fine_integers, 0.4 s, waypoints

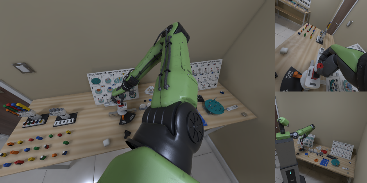R 408 -312 194, -3 10 -99, 86 51 3, 17, tips 14 30 124, 23 62 125, 6 62 125, -10 41 57. Base. Head -58 50. Camera 90 -66 757, 34 -54 -77, -85 -53 0
40801,-31154,19386,-15188,-26600,-1143,1678,1436,3017,12397,2339,6198,12525,570,6192,12512,-956,4087,5722,0,0,0,-10107,8728

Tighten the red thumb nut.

40889,-31128,19371,-15262,-26551,-1176,2065,1437,2738,12401,2364,6318,12518,584,6408,12514,-956,3999,5810,1,1,-3,-10105,8728
